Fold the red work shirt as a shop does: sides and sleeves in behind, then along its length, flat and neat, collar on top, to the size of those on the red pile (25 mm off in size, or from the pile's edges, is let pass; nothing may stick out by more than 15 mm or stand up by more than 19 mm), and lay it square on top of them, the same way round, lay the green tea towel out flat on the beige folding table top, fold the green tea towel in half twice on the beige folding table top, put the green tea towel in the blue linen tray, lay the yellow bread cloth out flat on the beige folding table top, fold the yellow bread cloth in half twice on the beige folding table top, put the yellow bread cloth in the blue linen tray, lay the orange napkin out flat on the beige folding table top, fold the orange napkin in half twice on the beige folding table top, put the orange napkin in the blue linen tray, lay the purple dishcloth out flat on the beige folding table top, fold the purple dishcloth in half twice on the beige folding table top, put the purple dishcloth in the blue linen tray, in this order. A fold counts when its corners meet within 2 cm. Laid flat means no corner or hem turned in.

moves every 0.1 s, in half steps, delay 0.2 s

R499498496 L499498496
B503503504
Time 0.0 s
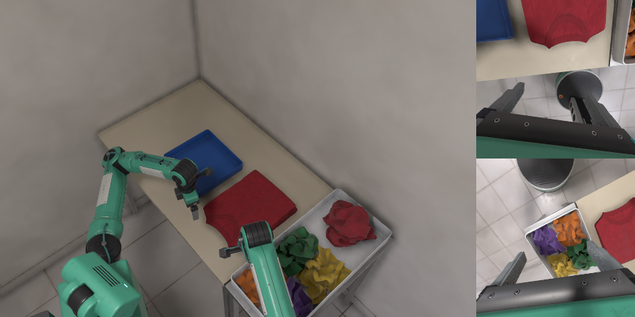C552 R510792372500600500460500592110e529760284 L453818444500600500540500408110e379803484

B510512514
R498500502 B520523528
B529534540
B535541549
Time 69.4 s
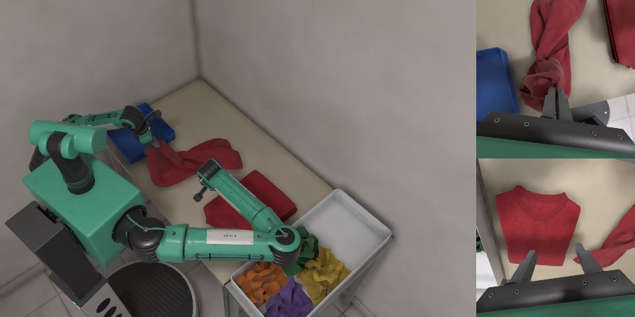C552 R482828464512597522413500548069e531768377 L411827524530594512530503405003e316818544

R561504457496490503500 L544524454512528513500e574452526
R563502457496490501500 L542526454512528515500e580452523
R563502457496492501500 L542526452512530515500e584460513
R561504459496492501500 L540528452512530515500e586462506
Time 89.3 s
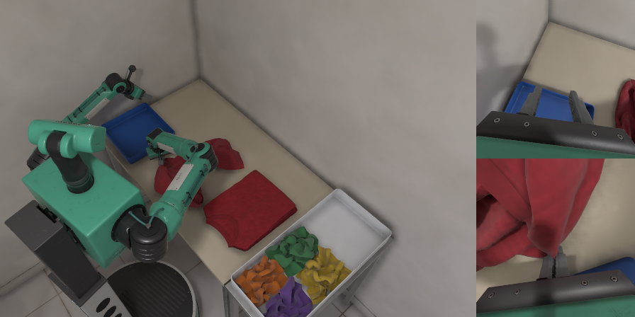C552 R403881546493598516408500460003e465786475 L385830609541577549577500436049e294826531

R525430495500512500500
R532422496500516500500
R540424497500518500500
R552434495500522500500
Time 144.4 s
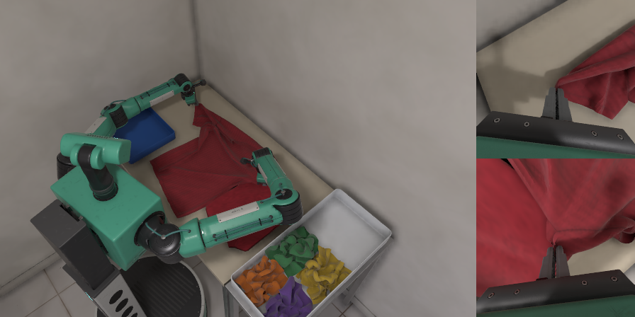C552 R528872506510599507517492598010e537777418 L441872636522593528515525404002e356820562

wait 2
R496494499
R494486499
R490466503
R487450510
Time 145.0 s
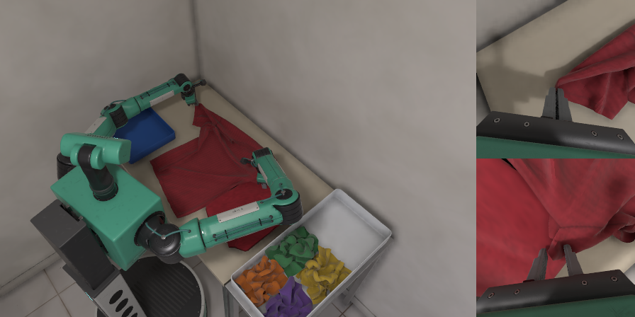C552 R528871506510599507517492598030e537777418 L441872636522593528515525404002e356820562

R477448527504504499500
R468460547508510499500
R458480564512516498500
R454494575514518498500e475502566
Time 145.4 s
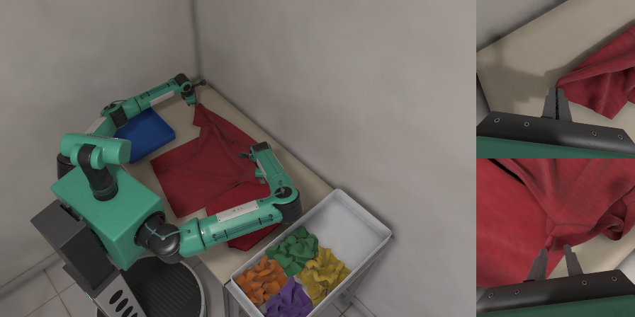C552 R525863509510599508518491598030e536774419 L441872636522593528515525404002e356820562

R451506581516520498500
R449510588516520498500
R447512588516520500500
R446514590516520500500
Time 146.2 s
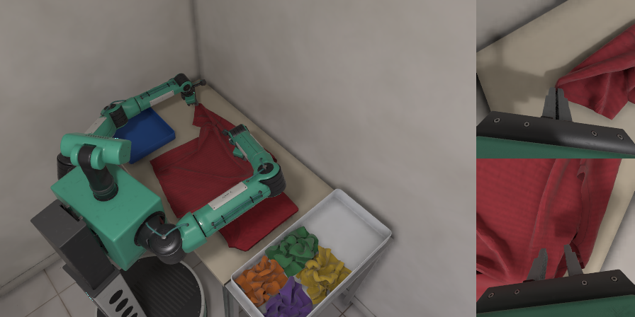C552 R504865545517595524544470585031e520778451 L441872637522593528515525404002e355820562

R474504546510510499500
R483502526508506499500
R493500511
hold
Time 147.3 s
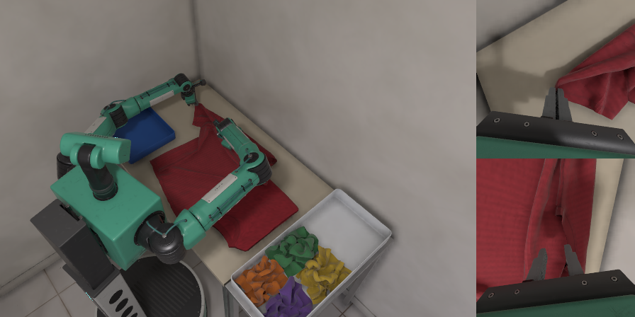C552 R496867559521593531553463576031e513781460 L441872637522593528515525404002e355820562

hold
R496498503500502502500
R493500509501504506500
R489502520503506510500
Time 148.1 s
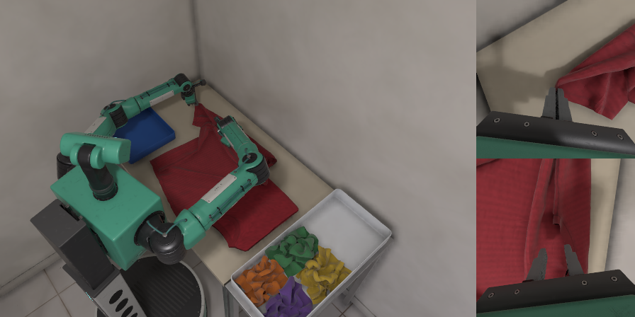C552 R494868564515594531560466573031e511784462 L441872637522593528515525404002e355820562

R471508550507512525500
R472508548507512523500
R470510548507512523500
R472514546507512523500
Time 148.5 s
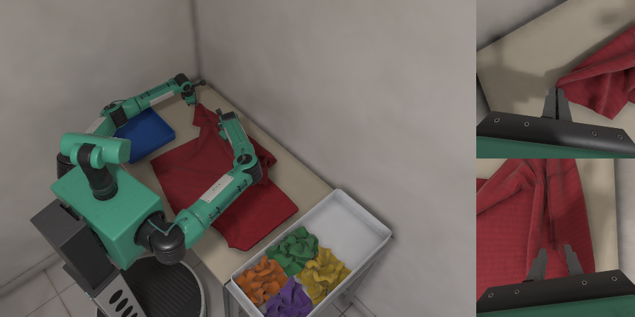C552 R487871576501594535571475566031e505793467 L441872637522593528515525404002e355820562

R477520541507510519500
R484524530504506512500
R489526522
R493520511
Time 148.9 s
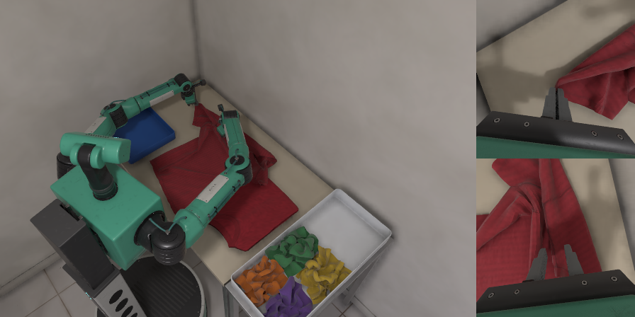C552 R482875586489592539579484559031e495803474 L441872637522593528515525404002e355820562

R497514505
hold
hold
R499498496
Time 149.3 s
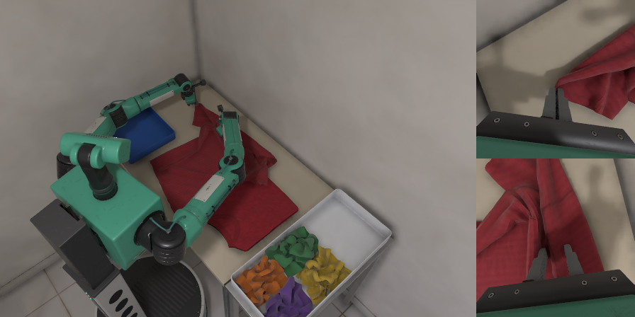C552 R481879588489592539579485559031e491806476 L441872637522593528515525404002e355820562

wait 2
R499502496
R499506496
R499508496
R499508496
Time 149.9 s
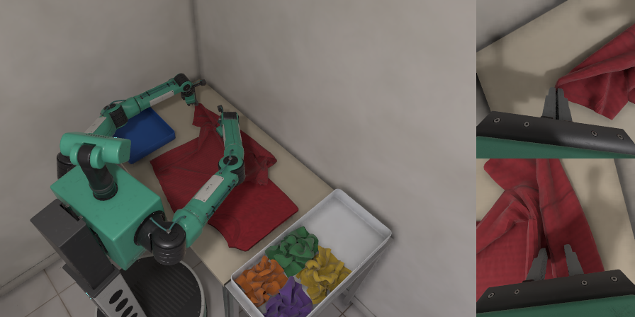C552 R481880588489592539579484559031e490807476 L441872637522593528515525404002e355820562

R499508496
R499496496
hold
hold
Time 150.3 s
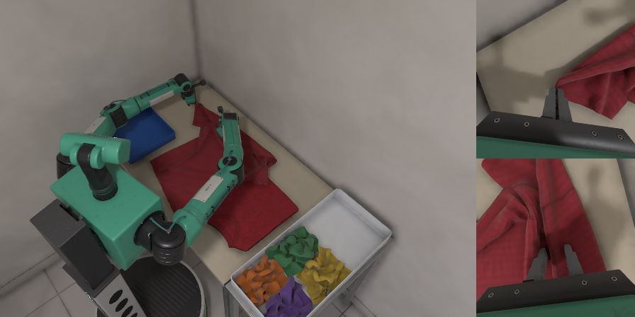C552 R481881588489591539580484559031e490807476 L441872636522593528515525404002e355820562

hold
hold
hold
R499498494502500500494
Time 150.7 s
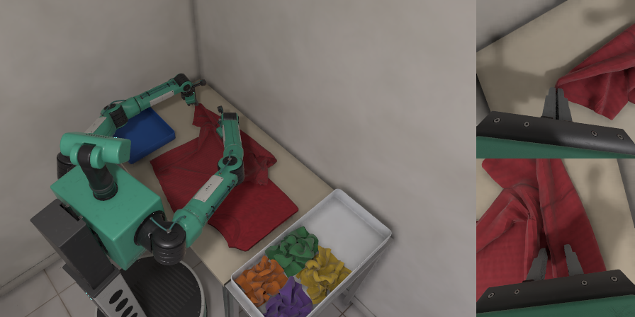C552 R481881589489592539579485559031e490807476 L441872637522593528515525404002e356820562

R497498492502500500490
R495498493500500500493
R493496493500500500490
R493496491
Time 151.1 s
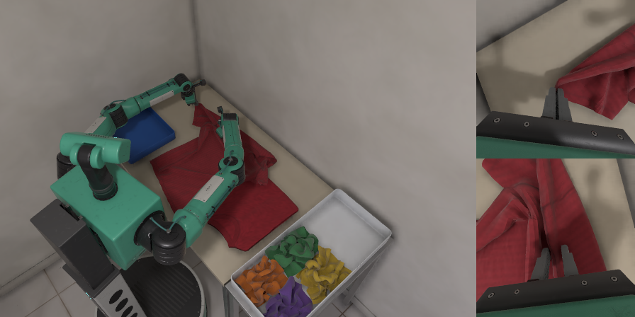C552 R481881588489591539579484559021e491807476 L441872637522593528515525404002e355820562

R495496491500500500497
R495498491
R495498493500500500495
R495498493
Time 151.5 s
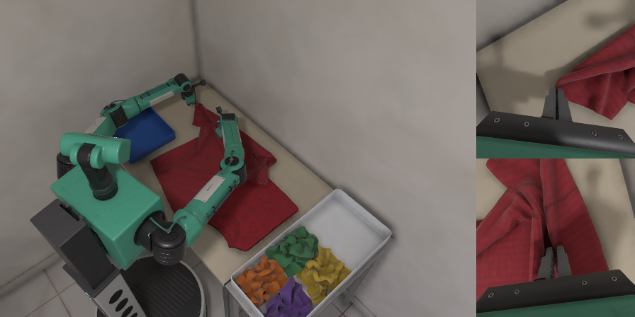C552 R479881587489591539579484559007e492806475 L441872637522593528515525404002e355820562

R495498493
R497498492
hold
hold
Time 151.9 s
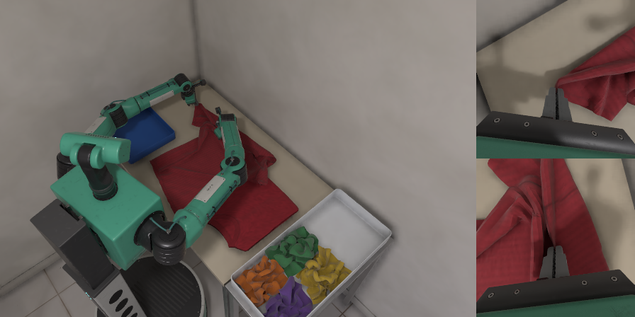C552 R478881587489591539579484559002e493806475 L441872637522593528515525404002e355820562

hold
hold
hold
R497498496
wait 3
R499492496
R501484496
R506472497
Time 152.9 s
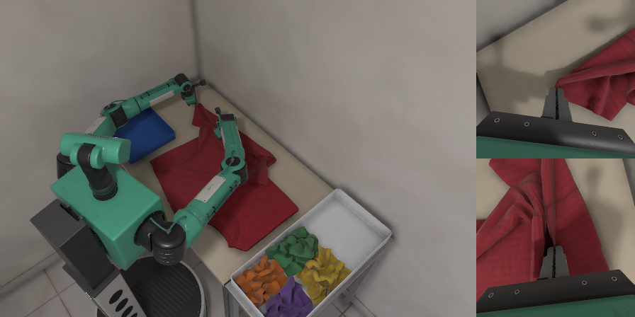C552 R478881586489591539579484559002e493806474 L441872637522593528515525404002e355820562

R510460499
R514450500
R516446500
R516444500505502495500
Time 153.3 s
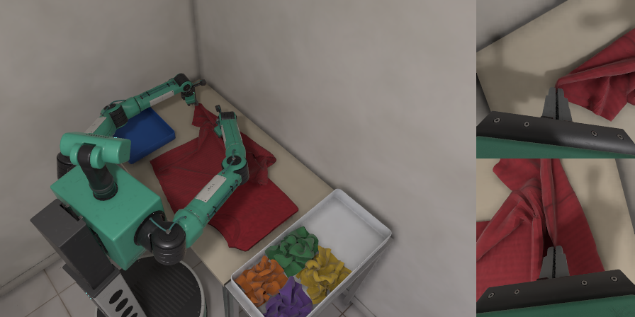C552 R479876587489591539579484559002e494803474 L441872637522593528515525404002e355820562

R520444501509506491500
R522446501512508486500
R525448503512508486500
R525452503512506486500
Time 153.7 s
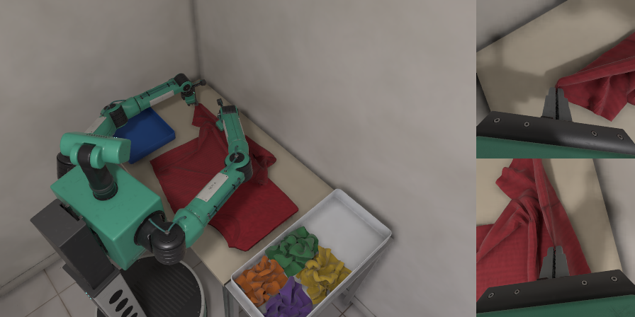C552 R483865587493590542580480557002e498796473 L441872637522593528515525404002e355820562

R522458501511506488500
R516470498507504493500
R510480499503504495500
R506490497502502498500
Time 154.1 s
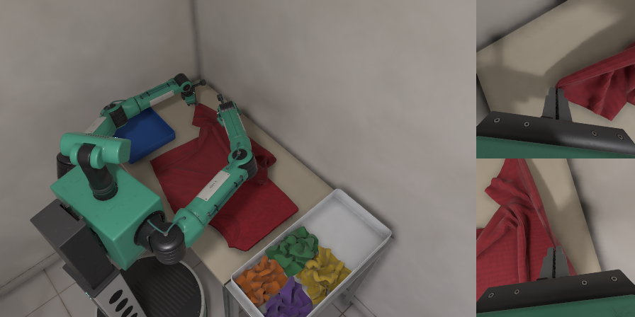C552 R487856589504587550580468551002e501789471 L441872637523593528515525404002e355820562

hold
hold
hold
hold
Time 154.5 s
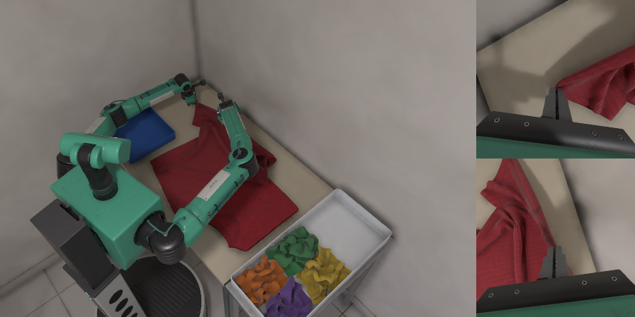C552 R489853589506586551580465549002e502787470 L441872636523593528515525404002e355820562

hold
L498498498500500500528
hold
hold
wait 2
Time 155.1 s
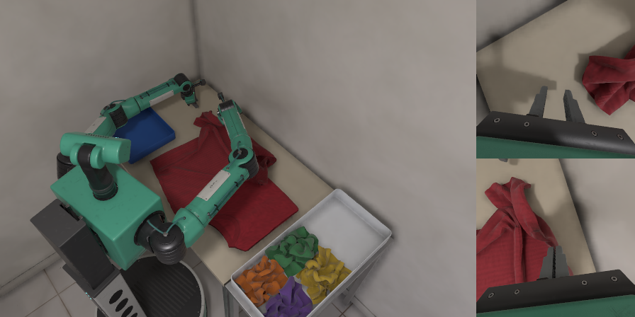C552 R489853589506586551580465549002e502787470 L441872637523593527515524404030e355820562

hold
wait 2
L501496496
hold
L499496496
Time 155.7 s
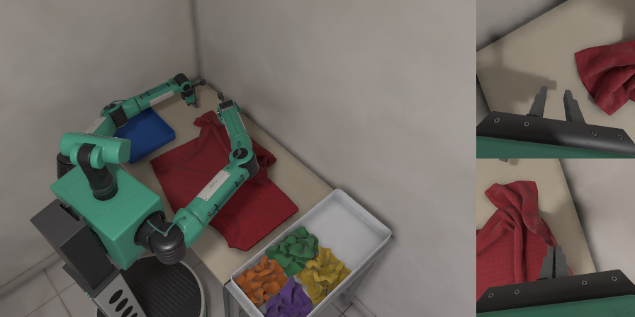C552 R489853589506586551580465549002e502787470 L441872637523593528515525404030e355820562

hold
L499496496
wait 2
L497488492
L494476485498500500500
L487458476494502501500
L485442462490504499503
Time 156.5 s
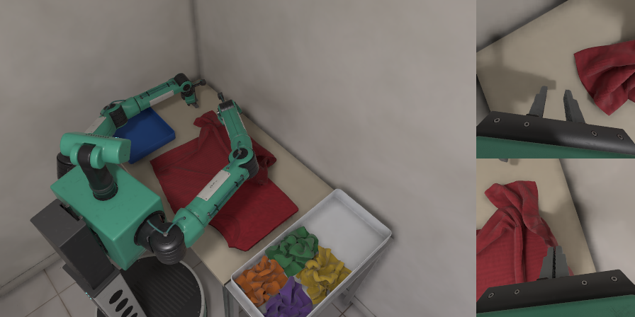C552 R489853589506586551580465549002e502787470 L440871636523593527515525404030e354820562

L483438446487506494500
L482442428486508490507
L482452416488512485500
L485458407489514481507
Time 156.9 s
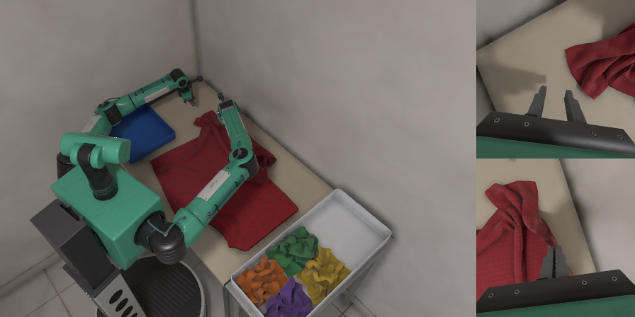C552 R489853589506586551580465549002e502787470 L438861629525595521513519403033e348818563

L486468401489516479500e428514490
L488470397489516477506
L488472397489516477500
L488472399489516479505
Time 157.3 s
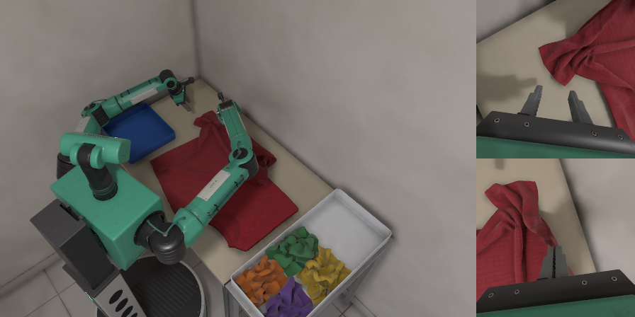C552 R489853589506586551580465549002e502787470 L434852608540591510504509401053e328821561

L491474406489514481500
L493478418490512483500
L494486440492510487500
L497492462495506493500
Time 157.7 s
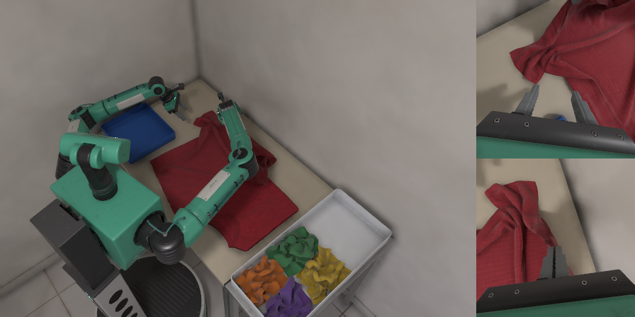C552 R489853589506586551580465549002e502787470 L432847589553585499495503400058e316823558

L500494482
L501496490500502498505
L499498496
L499498496500500500500
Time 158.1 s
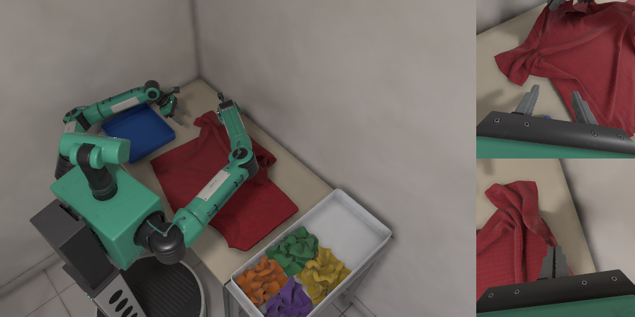C552 R489853589506586551580465549002e502787470 L431846582557582495492500400058e314823557

L500498498500500500497
L502498498500500500500
hold
hold
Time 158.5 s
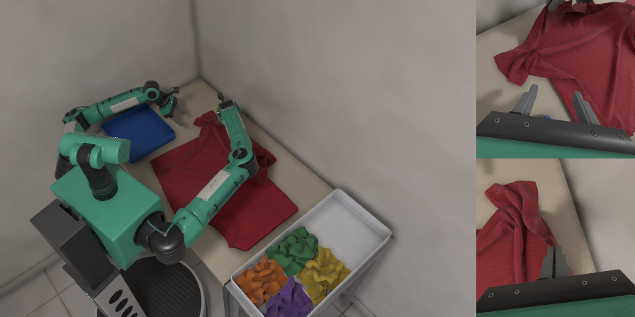C552 R489853589506586551580465549002e502787470 L431846582557582495491500400062e313824557

L499496496
hold
hold
hold
hold
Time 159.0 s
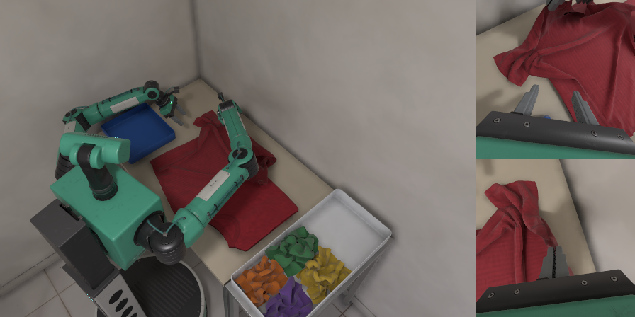C552 R489853589506586551580465549002e502787470 L431845582557582495491500400060e314824557

hold
R499496492500498498500 L498498498
R496494484497494496500 L496498499500498500500
R492490471495486497500 L494496499500496500500
R490486459493480495500 L492494499500494500500
R489482451491476493500 L490494499500492500500
R485482446487472492500 L488494500500492500500
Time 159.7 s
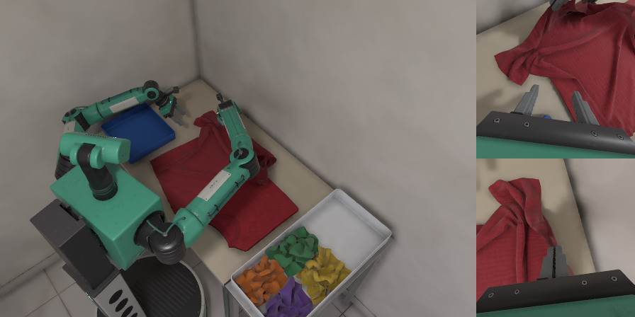C552 R488853586505587550577465554002e503786469 L430846582557582496492500400060e313823557

R484482442487470492500 L484494502502492500500
R486480441487470492500 L484494502502492500500
R484482442487470492500 L486494502500492500500
R484482442487470492500 L486492502500492500500
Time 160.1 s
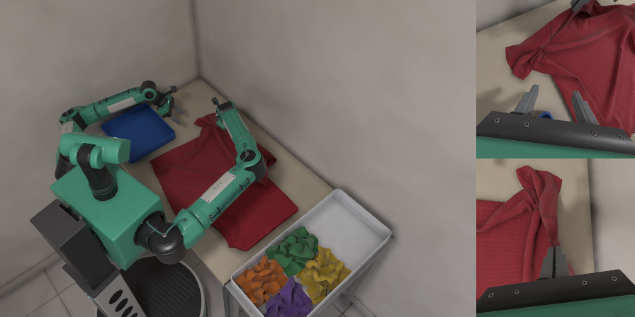C552 R485849576501590543563465570002e509781463 L427845583557582499498500400060e310822556

R486482441487470492500 L486494502500492500500
R486482441487470492500 L488494500500492500500
R488484441486468490500e512478482 L492494499500492500500
R490488441486468490500 L494492501500492500497
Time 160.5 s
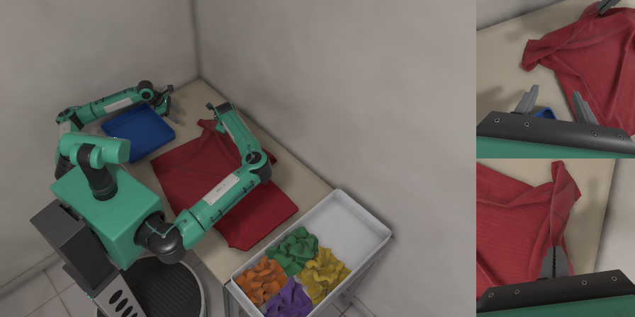C552 R482845562499594534541470586002e515776457 L424844584557582503505500400060e306821555

R492492441489470491500 L498492498500494500507
R494494440491470491500 L503492495500496500504
R496498440493468491500 L507492495
R496500442493468491500 L509492495500498502500
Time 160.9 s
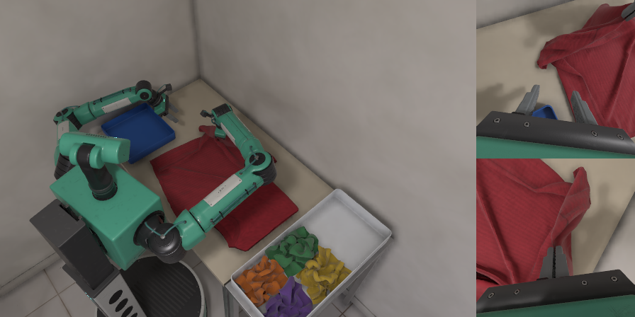C552 R480843551499597526519475595002e518772452 L423843585557582505510500400055e305820555

R496502442493468491500 L511492494500496502500
R498500442493468491500 L511492492500496500495
R498500442493468491500 L511492492
R498500442490468489500 L509492495502498500500
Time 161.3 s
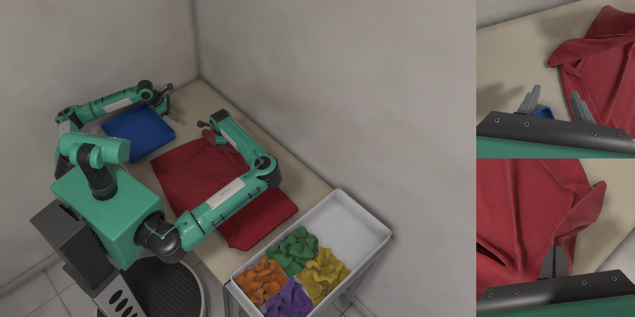C552 R479844539500598521494479598002e522770446 L425842584556582507512500401049e308821556

R498502442490470489500 L509492495
R496500442493470491500e509488479 L509492495500496500495
R496500442493468491500 L511492494e513498506
R498500442493468491500 L509492495500498500500
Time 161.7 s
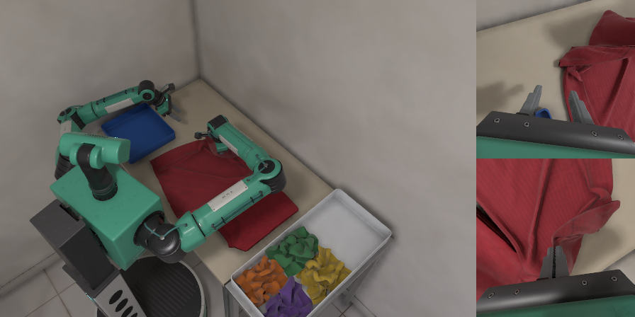C552 R478844527503599515471486595002e525768441 L427840583556582508513500401044e310821556

R498502440493468491500 L509490495500496500500
R498502442493470491500 L511492492500496500496
R497502450493472491500 L511492492
R498502456493476493500 L507494495
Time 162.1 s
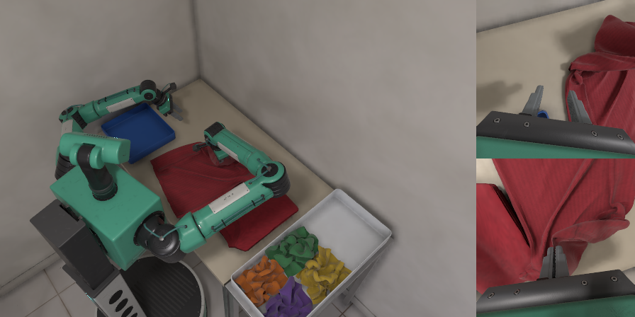C552 R478845515507599512449493586002e527766435 L429839583556582509516500401040e312820557

R498500468495484495500 L504496497500498500500
R499500478497490496500 L502496498
R498500488498494498500
hold
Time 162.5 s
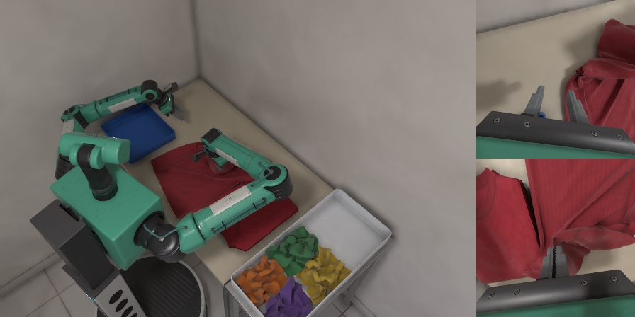C552 R477845508510599510437499578002e528765433 L431838582556582510517500401040e313820558

hold
R502498498
hold
hold
hold
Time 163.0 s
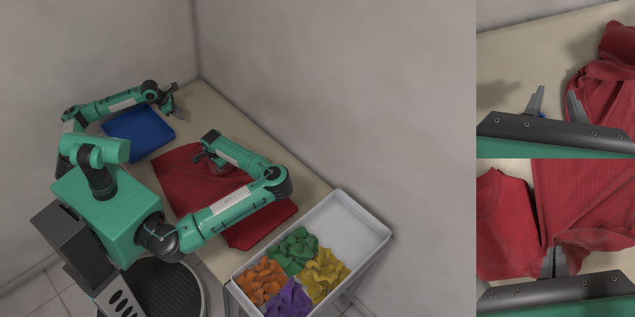C552 R477846507510599509435500576002e528765433 L431838582556582510517500402040e313820558

R507498493500498500500 L507498493500498500500
R514496484500496500500 L517498490500496502500
R530496470500490500500 L534498481501490504500
R545494458500486500500e523500444 L549496475501486504500
R556492450500482500500 L563496471499482506500
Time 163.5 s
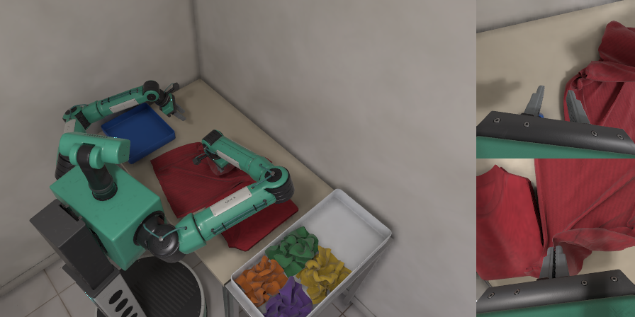C552 R480845504510599509433500574002e530765429 L434838581555583512521500402040e317821559

R561490445500480500500 L568498468497480506500
R561492445500480500500 L572498466499480506500
R558492450500480500500e520506423 L572502464499480506500
R551492459500482500500 L572504462497480505500
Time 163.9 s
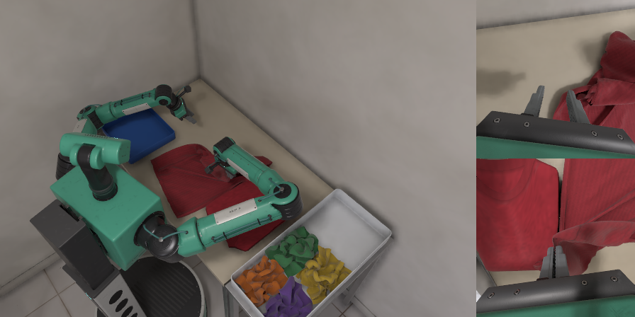C552 R491844495508599510424500566002e535765416 L446838576550585517532499405040e329823561

R544494466500484498500 L570508462496480503503
R537498473500488498500 L570512462496482503500
R530498480500490500500 L569514460494482501497
R526498486500492500500 L571516458494482501500
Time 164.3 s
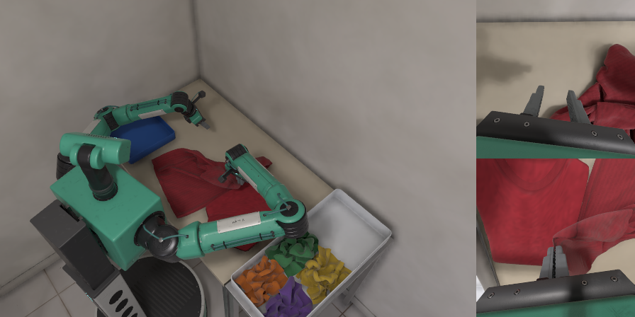C552 R502843487507599512417500555002e538767401 L461840568544587521546499411043e347824561

R523498491500492500500 L569518456494482501496
R521498491500492500500 L569518456496484501500e580504479
R521498491500492500500 L569518456496484499500
R523498489500492498500 L569516458494482499500
